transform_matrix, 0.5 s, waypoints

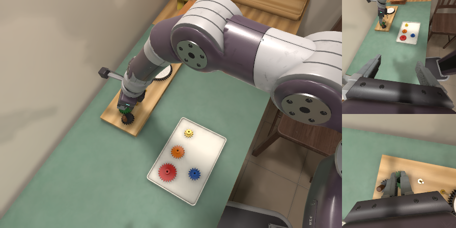R 619 -363 874, 45 4 -89, 10 -100 1, 14. L 430 122 1087, 7 -73 -68, -95 16 -27, 94. Base. Camera 349 -54 1542, 13 -41 -90, -98 -22 -5
right matrix: 0.888 0.098 0.449 0.619 0.090 -0.995 0.039 -0.363 0.450 0.006 -0.893 0.874; gripper: 0.014
left matrix: -0.302 -0.951 0.069 0.430 -0.665 0.158 -0.730 0.122 0.683 -0.267 -0.680 1.087; gripper: 0.094
base: 0.000 0.000 0.000

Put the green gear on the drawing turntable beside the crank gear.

right matrix: 0.887 0.105 0.450 0.619 0.094 -0.995 0.047 -0.362 0.453 0.000 -0.892 0.871; gripper: 0.000
left matrix: -0.306 -0.949 0.073 0.430 -0.664 0.158 -0.731 0.122 0.682 -0.273 -0.678 1.087
base: 0.000 0.000 0.001
